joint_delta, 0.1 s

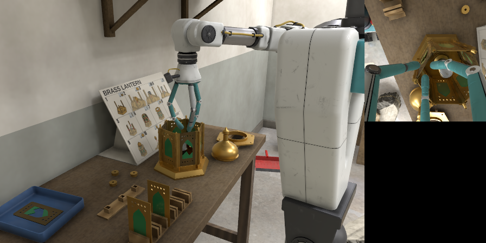R joints 90 59 -82 131 93 -95 107, 462 -214 176, 0 0 -100, 82 -57 0, 22, tips 0 -18 199, 15 9 200, -15 8 200. Torso joints 351. Base. Camera -82 499 511, 59 -74 -33, -79 -62 -1

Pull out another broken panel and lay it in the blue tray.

R477501488501470516497493t500502500i499499500m501500500 B500500500
